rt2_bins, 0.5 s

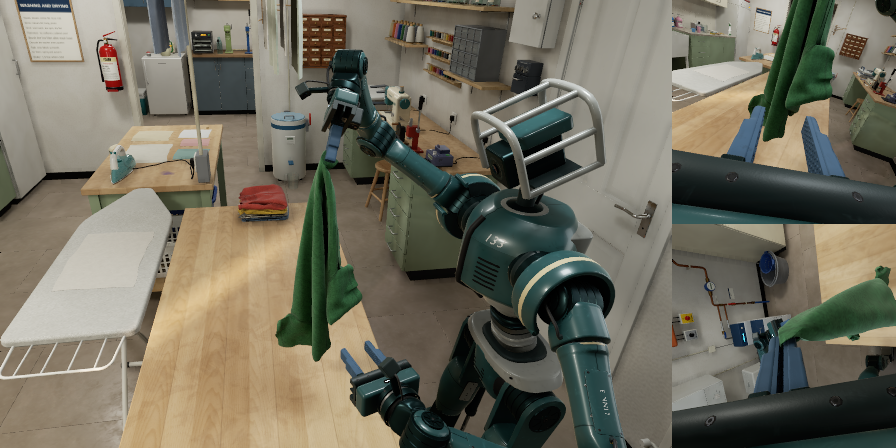R 474 -6 1495, 29 61 -74, 7 -78 -62, 3. L 453 212 1187, 27 -96 -3, -96 -27 0, 40. Base. Camera 622 845 1790, -17 -87 -46, -98 18 2

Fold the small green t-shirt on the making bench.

0 128 128 125 137 152 92 255 128 128 128 128 128 128 162 128 128 128
